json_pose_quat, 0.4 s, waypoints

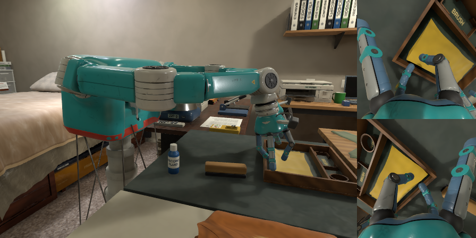R 642 -161 850, 28 0 -96, -95 12 -28, 18, tips 0 -16 123, 96 0 109, 0 16 123, -96 0 109. L 646 54 852, 28 0 -96, 95 -12 28, 18, tips 0 16 123, 95 0 109, 0 -16 123, -93 0 111. Base. Camera 589 -802 1095, -34 91 -23, 93 36 0
{"right": {"position": [0.642, -0.161, 0.850], "rotation": [0.106, -0.655, 0.742, -0.095], "gripper": 0.018, "thumb": [0.000, -0.016, 0.123], "index": [0.096, 0.000, 0.109], "middle": [0.000, 0.016, 0.123], "ring": [-0.096, 0.000, 0.109]}, "left": {"position": [0.646, 0.054, 0.852], "rotation": [0.094, 0.741, 0.656, 0.107], "gripper": 0.018, "thumb": [0.000, 0.016, 0.123], "index": [0.095, 0.000, 0.109], "middle": [0.000, -0.016, 0.123], "ring": [-0.093, 0.000, 0.111]}, "base": [0.000, 0.000, 0.000]}

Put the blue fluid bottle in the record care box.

{"right": {"position": [0.648, -0.167, 0.896], "rotation": [0.129, -0.652, 0.738, -0.115], "gripper": 0.020, "middle": [0.000, 0.017, 0.123], "ring": [-0.097, 0.000, 0.108]}, "left": {"position": [0.650, 0.062, 0.898], "rotation": [0.115, 0.737, 0.653, 0.130], "gripper": 0.019, "index": [0.097, 0.000, 0.108], "ring": [-0.096, 0.000, 0.108]}, "base": [0.000, 0.000, -0.001]}
